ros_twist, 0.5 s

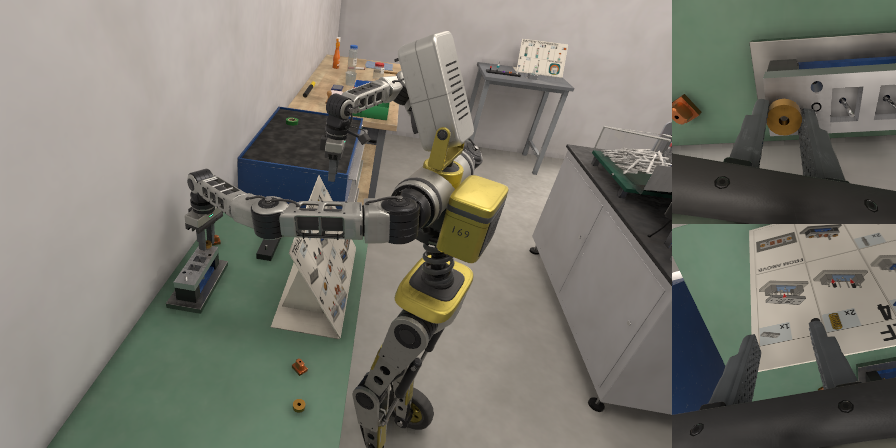R 366 4 302, 0 0 -100, -42 91 0, 44. L 596 314 104, 0 0 -100, -14 99 0, 27. Base. Camera -248 1038 910, 41 -73 -55, -83 -54 9

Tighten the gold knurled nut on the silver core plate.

right_twist: {linear: {x: 0.000, y: 0.000, z: 0.000}, angular: {x: 0.00, y: 0.00, z: 0.00}}
right_gripper: {position: 0.044}
left_twist: {linear: {x: 0.001, y: 0.001, z: 0.000}, angular: {x: 0.00, y: 0.00, z: 0.07}}
left_gripper: {position: 0.038}
cmd_vel: {linear: {x: 0.000, y: 0.000}, angular: {z: 0.000}}
